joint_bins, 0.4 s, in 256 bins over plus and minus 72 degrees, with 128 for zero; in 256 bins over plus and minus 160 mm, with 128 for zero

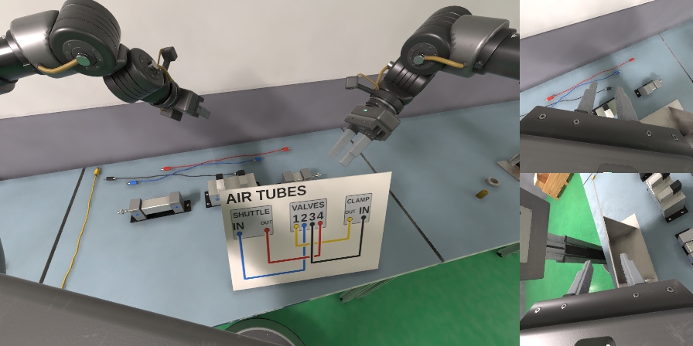R joints 106 20 -108 76 -69 64 -123, 505 -89 319, -54 49 -68, 84 26 -48, 50. L joints 103 52 -88 120 -71 -20 -39, 592 279 328, 64 -17 -75, -25 -97 0, 33. Torso joints 778. Base. Head 12 50. Camera 127 18 670, 64 13 -76, 20 -98 0

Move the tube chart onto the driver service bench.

125 124 130 129 129 125 130 116 128 129 128 128 129 128 127 77 128 128 128 128 128 128
